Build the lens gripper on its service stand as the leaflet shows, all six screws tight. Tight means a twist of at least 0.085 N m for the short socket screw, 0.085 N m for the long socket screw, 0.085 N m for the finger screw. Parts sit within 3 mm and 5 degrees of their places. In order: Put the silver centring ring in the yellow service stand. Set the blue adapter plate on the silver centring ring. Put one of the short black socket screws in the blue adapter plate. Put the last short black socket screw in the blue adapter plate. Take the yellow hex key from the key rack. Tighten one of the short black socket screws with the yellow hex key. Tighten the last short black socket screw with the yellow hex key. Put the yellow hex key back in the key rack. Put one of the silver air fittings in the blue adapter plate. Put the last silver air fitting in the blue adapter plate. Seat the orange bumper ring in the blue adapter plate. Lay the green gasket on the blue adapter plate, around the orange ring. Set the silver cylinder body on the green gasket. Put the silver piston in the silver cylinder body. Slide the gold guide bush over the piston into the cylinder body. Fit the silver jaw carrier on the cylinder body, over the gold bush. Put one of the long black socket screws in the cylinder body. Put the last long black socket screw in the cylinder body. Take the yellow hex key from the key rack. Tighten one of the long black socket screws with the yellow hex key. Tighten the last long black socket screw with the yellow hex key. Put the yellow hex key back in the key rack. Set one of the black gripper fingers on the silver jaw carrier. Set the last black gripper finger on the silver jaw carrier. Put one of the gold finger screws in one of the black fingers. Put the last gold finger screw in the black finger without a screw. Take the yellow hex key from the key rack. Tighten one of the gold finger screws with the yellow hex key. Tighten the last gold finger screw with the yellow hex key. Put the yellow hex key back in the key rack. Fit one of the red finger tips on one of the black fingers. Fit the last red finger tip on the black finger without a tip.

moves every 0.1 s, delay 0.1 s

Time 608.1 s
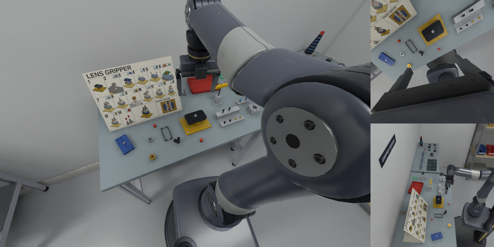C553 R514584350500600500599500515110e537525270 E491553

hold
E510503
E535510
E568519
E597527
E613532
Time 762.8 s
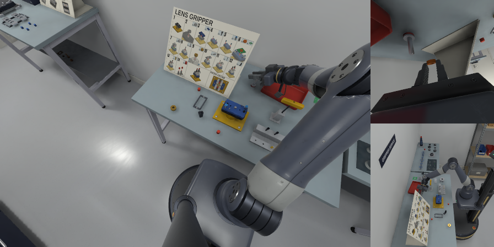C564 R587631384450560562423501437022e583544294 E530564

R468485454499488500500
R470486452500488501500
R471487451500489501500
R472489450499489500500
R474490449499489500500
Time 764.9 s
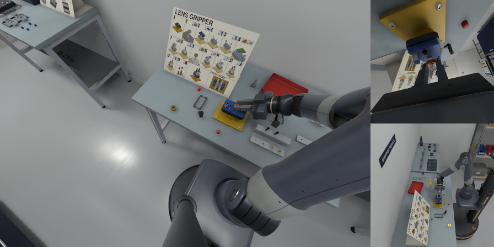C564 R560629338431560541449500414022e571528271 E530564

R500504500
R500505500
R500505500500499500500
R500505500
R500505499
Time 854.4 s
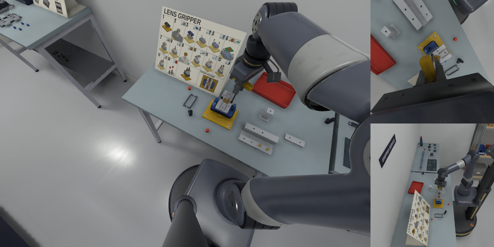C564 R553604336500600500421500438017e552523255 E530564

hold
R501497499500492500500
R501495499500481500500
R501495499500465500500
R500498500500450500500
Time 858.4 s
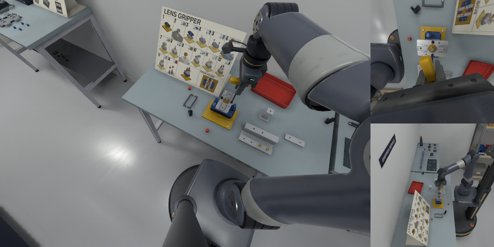C564 R553604336499600500529500596017e552523256 E530564

R500500499500557500500
R500500499500557500500
R501500499500557501500
R501500499500557501500
R500500499500557500500
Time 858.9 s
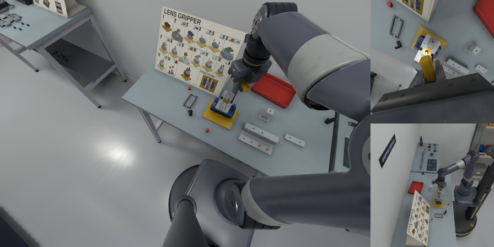C564 R553604337499600500598501519017e552523256 E530564

R500499499500556500500
R500499499500557500500
R501499499500557501500
R501499499500557501500
R500499499500557500500
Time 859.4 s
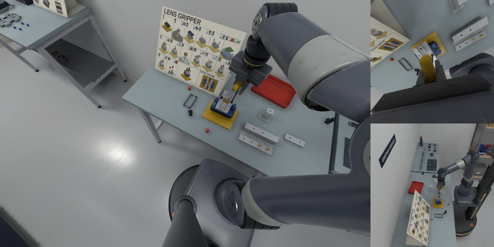C564 R553604336500600500563500422017e552523255 E530564

R500499499499557500500
R500499499499557500500
R500499499500556500500
R500499499500557500500
R501500499500553501500
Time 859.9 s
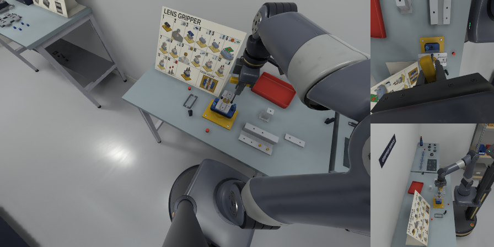C564 R553604336500600500462500408017e552523256 E530564

R501499499500533501500
R500499499500512500500
hold
R500499499500500500500
hold
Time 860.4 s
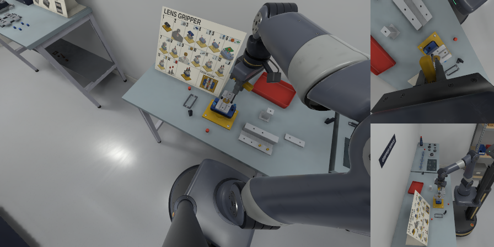C564 R553604336500600500421500438017e552523256 E530564

R500499499500499500500
R500497499500492500500
R501495499500482501500
R501495499500465501500
R501498500500450500500
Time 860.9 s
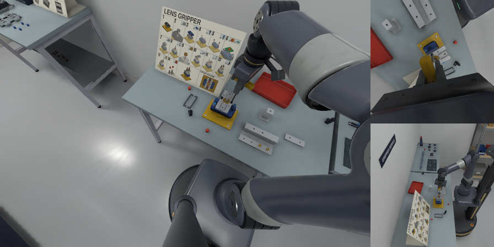C564 R553603336499600500435499424017e552523255 E530564

R501500500500444500500
R500500500500442500500
R500499499501442500500
R500499499500442500500
R501500499500441500500
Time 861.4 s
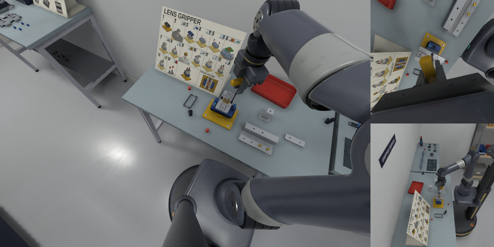C564 R553602336500600500535500406017e552523255 E530564

R501500500500442501500
R501499500500442501500
R500500500500442500500
R500500499500442500500
R500499499500442500500
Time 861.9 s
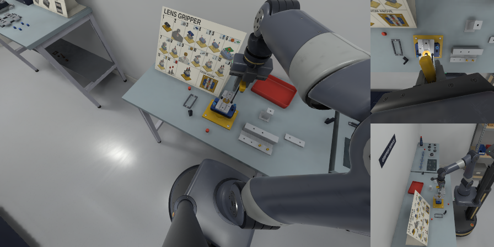C564 R553603337499600500599501489017e552523256 E530564

R501499499501442500500
R501500499501441500500
R500500499500442500500
R500499499500441500500
R500499499500441500500
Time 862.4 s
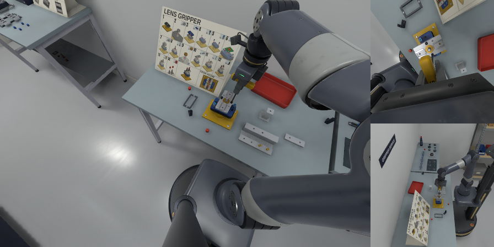C564 R553603336499600499555501583017e552523256 E530564

R501499499500442500500
R501500500500442500500
R501500499501442500500
R501500498501441501500
R500499499500442500500
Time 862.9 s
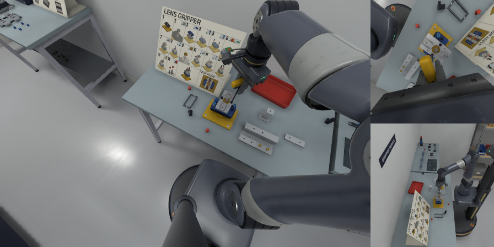C564 R553603336500600500450500587017e552523255 E530564

R501499500500442500500
R500500500500447500500
R500502499500469500500
R500503499500494500500
R502502499500512501500
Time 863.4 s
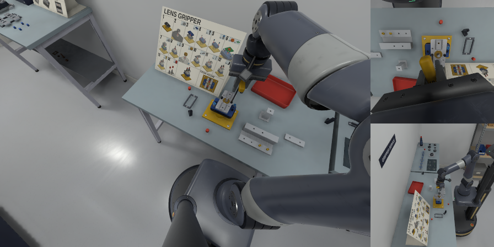C564 R553603336500600499403500523017e552523256 E530564

R501501499500524501500
R500500499500539500500
R499500499500550499500
R500500499499555500500
R501500500499557501500
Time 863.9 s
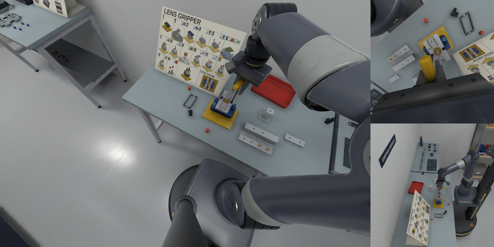C564 R553604336500600500437500578017e552523256 E530564

R501500499500557501500
R500500499500558500500
R500500499500558500500
R500500500499557500500
R500500500499557500500
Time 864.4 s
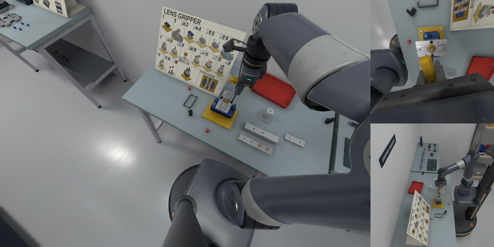C564 R553604336499600500540500592017e552523256 E530564

R500500499500557500500
R500500499500557500500
R501500499500558501500
R501500499500558501500
R500500499500557500500
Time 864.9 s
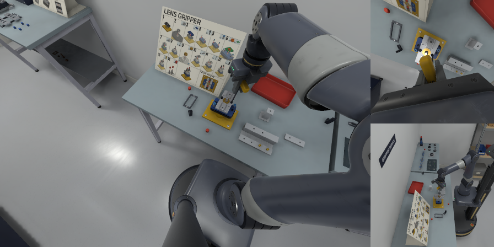C564 R553604337499600500600501508017e552523256 E530564

R500500499500557500500
R501500499500557501500
R501500499500557501500
R500499499499557500500
R500499499499558500500
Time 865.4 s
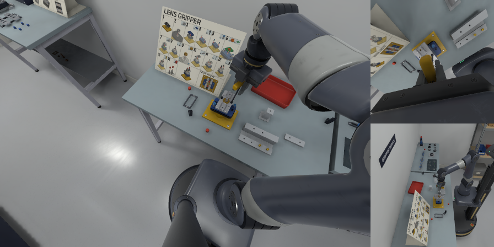C564 R553604337499600500554501416017e552523256 E530564

R500499499500557500500
R500499499500556500500
R500499499500556500500
R501499499500557501500
R500500499500554500500
